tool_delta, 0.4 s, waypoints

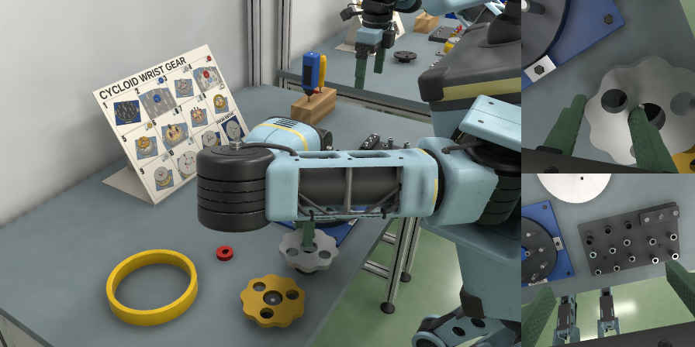R 264 420 1088, 0 100 0, 54 0 84, 110. L 87 629 747, 0 100 0, 21 0 -98, 44. Base. Camera 688, 0 54 84, 100 0 0

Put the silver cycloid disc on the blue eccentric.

R500500500 L501498476499500500490 B500500500
